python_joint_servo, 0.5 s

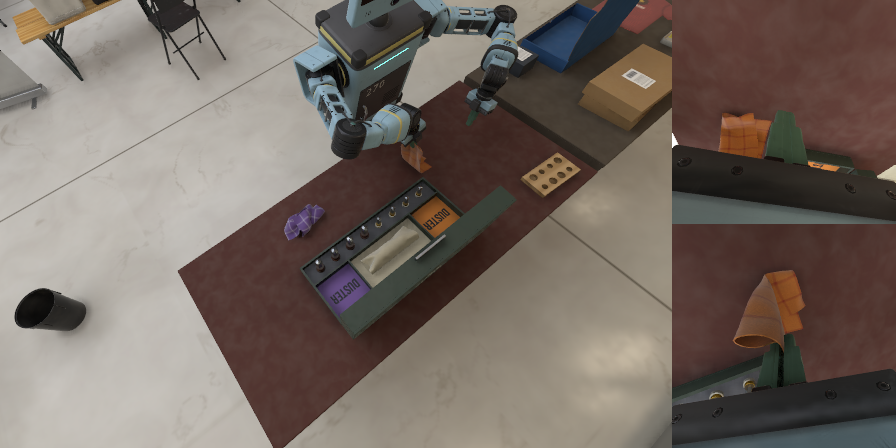R joints 113 25 -114 127 -98 53 -77, 312 -22 968, 0 28 -96, 0 96 28, 3. L joints 84 62 -79 121 87 -76 -33, 384 233 971, 0 -26 -97, 100 0 0, 0. Torso joints 494. Base. Camera 887 -754 2036, -40 21 -89, 60 79 -9
right.servo_j([1.980, 0.436, -1.983, 2.211, -1.707, 0.924, -1.351])
right.gripper.move(0.003)
left.servo_j([1.467, 1.086, -1.382, 2.117, 1.520, -1.335, -0.568])
left.gripper.move(0.000)
torso.move(0.494)
base.move(0.000, 0.000, 0.000)

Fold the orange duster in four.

right.servo_j([1.885, 0.622, -2.051, 2.268, -1.868, 0.795, -1.431])
right.gripper.move(0.000)
left.servo_j([1.467, 1.086, -1.383, 2.116, 1.520, -1.334, -0.568])
